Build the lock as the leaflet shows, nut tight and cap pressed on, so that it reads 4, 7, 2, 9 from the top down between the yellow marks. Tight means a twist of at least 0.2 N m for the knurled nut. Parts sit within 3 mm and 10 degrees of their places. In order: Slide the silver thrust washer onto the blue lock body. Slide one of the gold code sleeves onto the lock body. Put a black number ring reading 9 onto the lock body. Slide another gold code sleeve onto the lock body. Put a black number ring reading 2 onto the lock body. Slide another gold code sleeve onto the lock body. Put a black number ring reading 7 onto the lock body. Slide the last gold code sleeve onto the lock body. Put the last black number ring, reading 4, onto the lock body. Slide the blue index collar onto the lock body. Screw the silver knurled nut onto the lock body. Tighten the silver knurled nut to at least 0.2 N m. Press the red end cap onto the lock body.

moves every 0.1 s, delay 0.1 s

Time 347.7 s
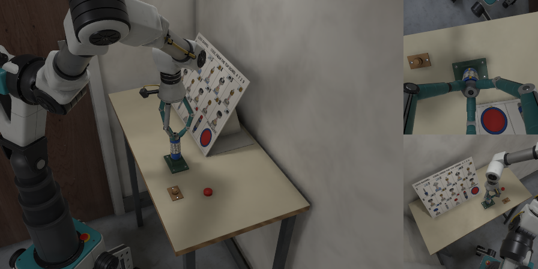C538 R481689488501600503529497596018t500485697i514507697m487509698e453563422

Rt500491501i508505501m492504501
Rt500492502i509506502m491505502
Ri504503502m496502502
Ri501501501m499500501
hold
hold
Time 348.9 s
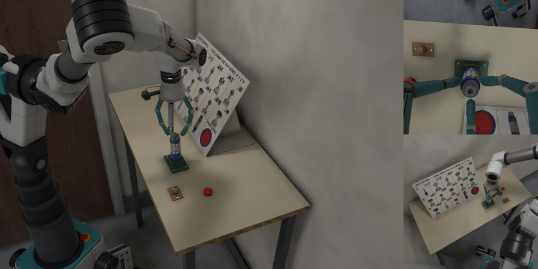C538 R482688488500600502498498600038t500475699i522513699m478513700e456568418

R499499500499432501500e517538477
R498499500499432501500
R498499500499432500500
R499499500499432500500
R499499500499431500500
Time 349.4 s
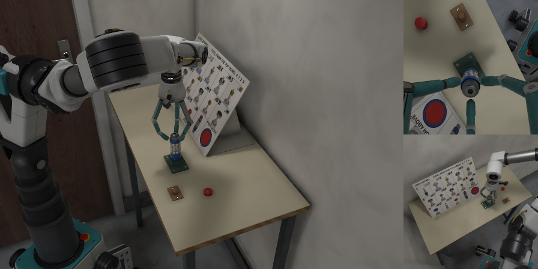C538 R483688491498600500410498544038t500475699i522513699m478513700e463585408

R499499500499431500500
R498499500500431500500
R498499500499432500500
R498498500499432500500
R499498501499432500500
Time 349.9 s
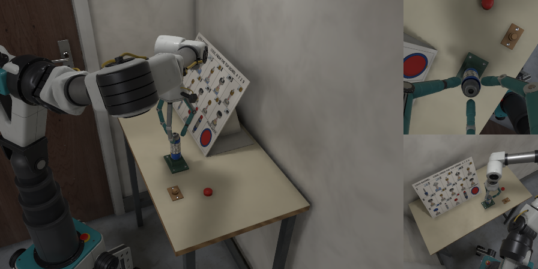C538 R481688492499600498410498456038t500475699i522513699m478513700e466593405

R499498500499431500500
R498499500499431500500
R498499500500431500500
R498499500500432500500
R498499500499432500500
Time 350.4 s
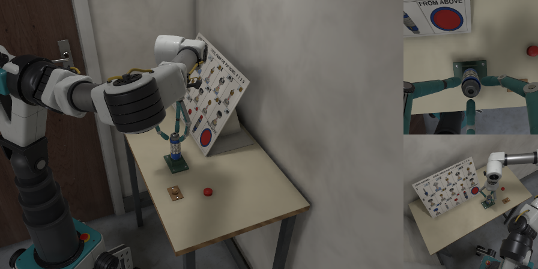C538 R479688492502600497490497401038t500475699i522513699m478513700e469601404

R498499500499432500500e504516497
R499499501499431500500
R499499500499431501500
R499499500499431501500
R498499500499431500500
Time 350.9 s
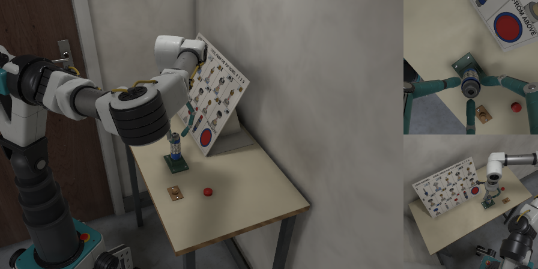C538 R478688490504600499584496447038t500475699i522513699m478513700e471608403

R498499500499431500500
R498498500500433500500
R499498499499441500500
R499498499499451500500e500508497
R499499500499469500500
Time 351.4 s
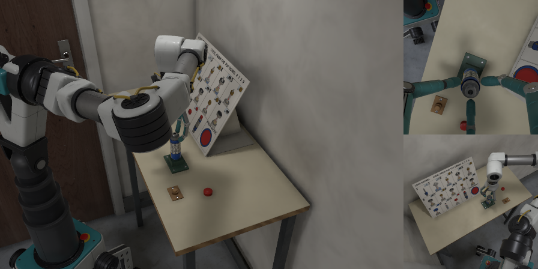C538 R479688488503600502592497538038t500475699i522513699m478513700e472611402

R499499501500484500500
R498499500
hold
hold
hold
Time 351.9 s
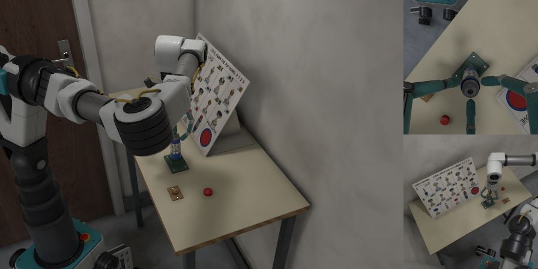C538 R480688488503600502583497556038t500475699i522513699m478513700e472612402

Rt500505500i496497500m505497500
hold
Rt500505500i496498500m505497500
Rt500505500i496498500m505497500
Rt500505500i496498500m505497500
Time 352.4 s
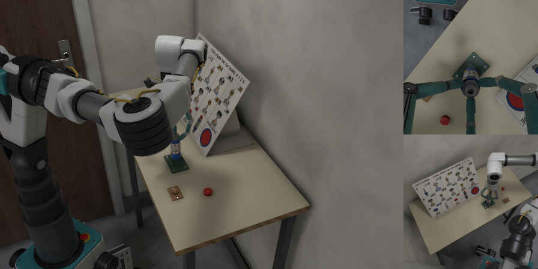C538 R480688488503600502583497556025t500482700i517510700m484510700e472612402

Rt500499500i496498500m500499500
Rt500506498i493496498m508495497
Rt500518493i479488491m523487490
Rt500523491i474485488m529484487
Rt500521492
Rt500521492i472485487m528482486
Rt500519494i474486489m526482488
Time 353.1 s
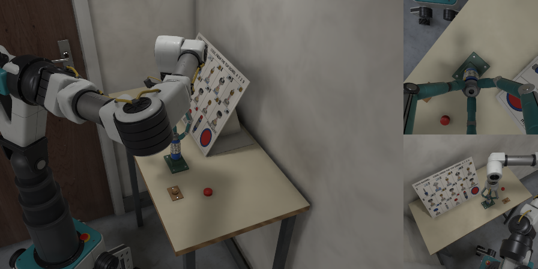C538 R480688488503600502583497556021t500484698i516509699m486510699e472612402

R499498500500501500500t500521493i472485487m527481487
R499498500500507500500t500524491i468483485m531479484
R499499500500514500500t500527489i465481482m534477482
R498499500500524500500t500528489i463481481m535476481
R498499501500532500500i462482481
R498499501501537500500i462485482m530475482
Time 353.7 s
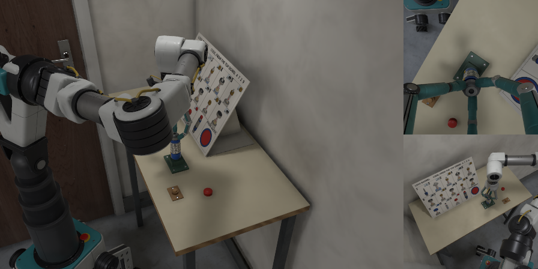C538 R479688488503600501592497540017t500485698i516505698m490510698e472612402

R499499501501539500500i462488482m529473482
R499499500501540499500t500519493i470496488m519474488
R499499500500540499500t500521493i467498488m519471487
R499499500500540500500t500524491i463498485m521467484
R499500500500540500500t500527489i460497483m524464481
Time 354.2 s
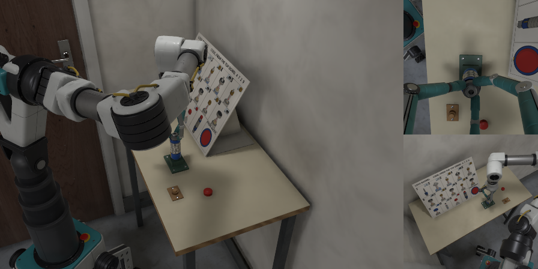C538 R478688489504600500599496484018t500485698i516501698m492514698e471609402

R499500500501541500500i460498483m524462481
R499500500501539500500i459499483m523461481
R499499500500532500500t501526490i459501484m522460481
R498499500500523500500t500526489i471486485m532475481
R495500498500517500500i479480488m534476481
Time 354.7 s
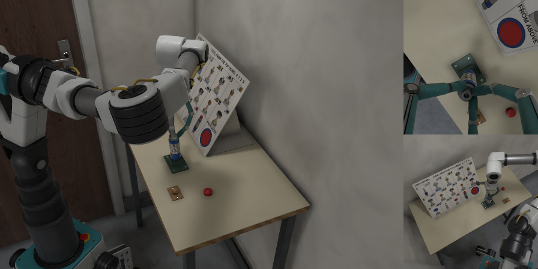C538 R480688491504600499575497434011t500489696i494510691m491509698e470606403

R492500496499514501500t500525490i487479491m532478481
R491500496499513501500t500524491i485480491
R491499497499514501500
R491499497499522500500i479481486m528477483
R491499497499530500500i478481486
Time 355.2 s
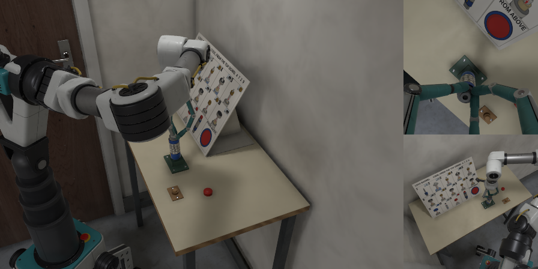C538 R480688492503600499560497420006t500490696i502507695m497510697e470604403

R492499497500536500500
R492500498500538500500
R492499499500539500500
R494499497499539500500t500523491i472495488m512484491
R495499497500539500500
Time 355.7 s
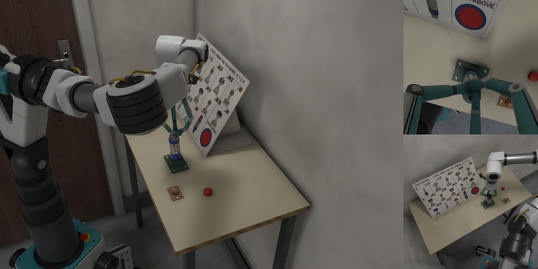C538 R480688493503600497505497400006t500494695i505492693m513502690e469600404

R495500497500539501500m511484491
R495500497500540501500t500524490i471494486m511483490
R496500497500540500500t500491504i500511506m483499509
R496500497500540500500m482500509
R495500497500539500500i499512505
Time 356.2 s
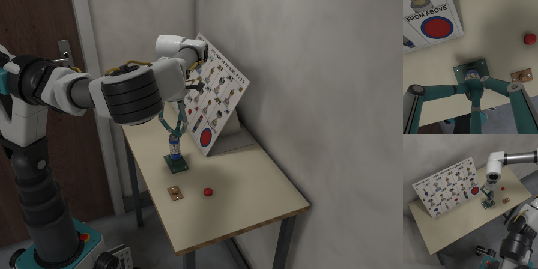C538 R481688493501600497449498414011t500491698i506489696m515499692e467595405

R495501498500539501500t500503499i493510500m490498504
R495501499500539501500t500516494i479503493m503491497
R494500499500540500500t500526489i467496485m515484489
R495500499500540500500t500527488i464494482m519482486
R495499499500540500500t500527488
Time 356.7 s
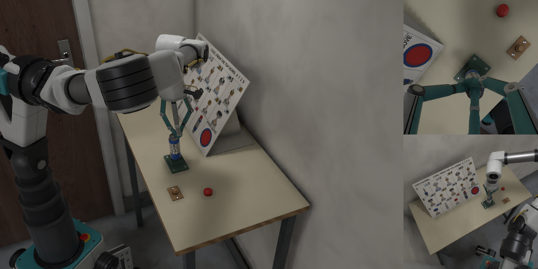C538 R482688493500600497410499457013t500492698i505488696m517498692e465589407

R495499498501540500500m517482486
R495499498501540500500
R495500498500539500500
R495500498500539501500
R494500498500540501500
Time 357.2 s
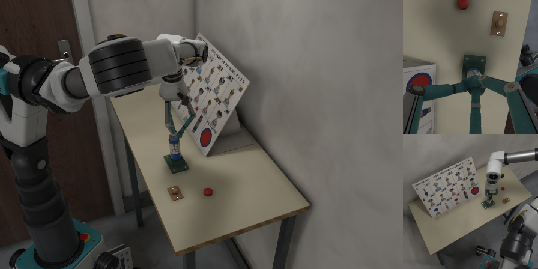C538 R484688492499600499401499513016t500492698i506487696m521498692e462582410

R494500499501540501500
R493499499501540500500
R493499500500540500500
R493500500500540501500
R493500501500540501500
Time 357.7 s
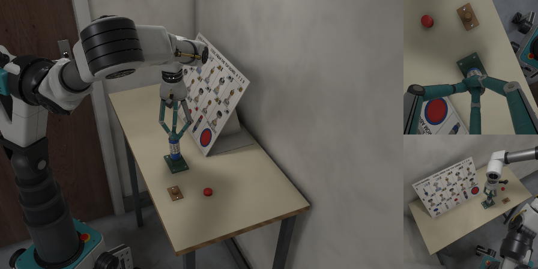C538 R484688490499600500421499562017t500492698i506487696m521497692e459575413

R495499501501540500500
R494499501501540500500
R494499501501540500500
R495500502501540500500
R495499503501539500500
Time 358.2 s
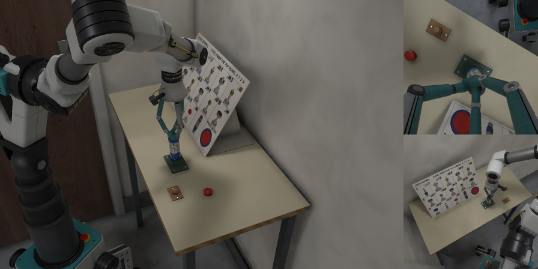C538 R483688488500600501469499595017t500492698i506487696m522497691e454566419

R496499504501533500500
R496499504501526500500
R497499504501516500500
hold
hold
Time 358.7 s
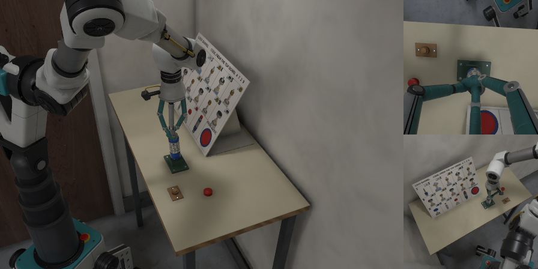C538 R482687487500600501508499600018t500491698i506486695m522497691e450559426

Rm512484487
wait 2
R497499504e506507493
R497499503
R497499502e507513486
R497499500
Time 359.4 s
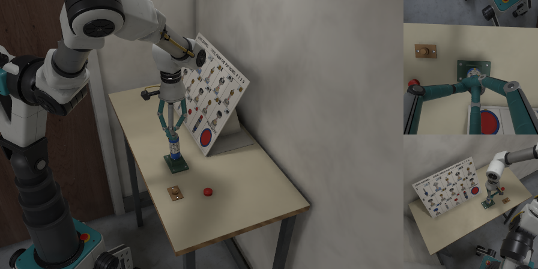C538 R482687487501600502509498600017t500492698i506486695m522497691e450560424

R498499499e506516482
R498499497
R498499495e505516481
R498498493
R499498492e502516481
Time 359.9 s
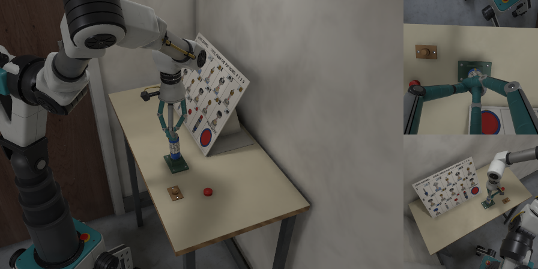C538 R482688486500600502509498600016t500493698i506488695m522498692e451564419

R500498492m510483487e502515482
R499499501e502500501
R498499504
hold
Rt500526488
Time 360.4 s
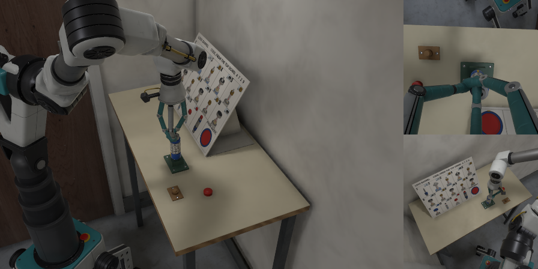C538 R482687484500600502509498600015t500493698i506488695m521499691e451566417

hold
hold
R499496500e501507493
R499494499
R499492499e501510488
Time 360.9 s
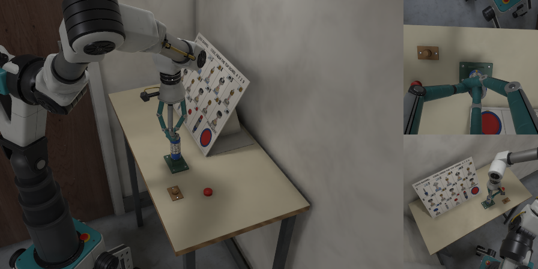C538 R482687485500600502509498600015t500493698i506488695m521499691e451566417

R498492499
R498491500501500500500
R498491499e499507491
R499491500
R499492502
